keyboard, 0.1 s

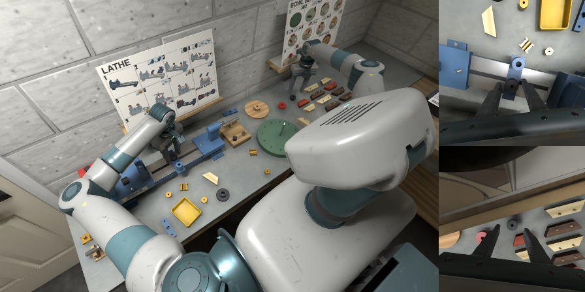R 441 856 989, -1 100 -1, 99 1 16, 59. L -188 828 529, -1 100 1, -55 0 -84, 51. Base. Camera 926, 1 82 58, 100 -1 0

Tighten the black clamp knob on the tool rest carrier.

L> q7
